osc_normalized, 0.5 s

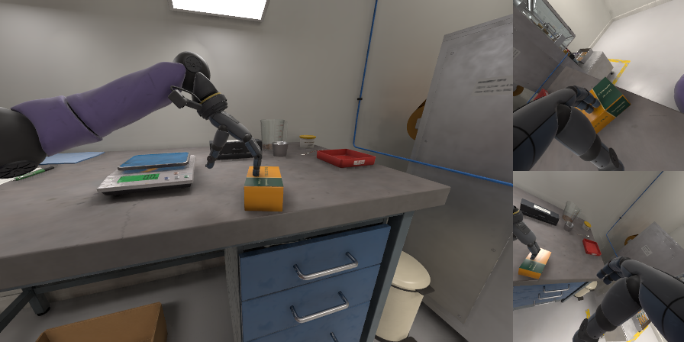R 445 11 318, 0 0 -100, 100 0 0, 83, tips 17 -11 104, 26 92 107, 7 92 107. L 553 278 73, -5 10 -99, -45 89 11, 83, tips 17 11 104, 26 -92 107, 7 -92 107. Camera 247 47 190, 83 47 -32, 49 -87 0

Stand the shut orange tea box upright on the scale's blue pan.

[0.000, -0.001, 0.000, 0.000, 0.000, 0.000, -1.00, 0.000, 0.000, 0.000, 0.000, 0.000, 0.000, 0.000, 0.000, 0.000, 0.133, -0.251, 0.030, -0.132, -0.068, -0.001, -1.00, 0.000, 0.000, 0.000, 0.000, 0.000, 0.000, 0.000, 0.000, 0.000]
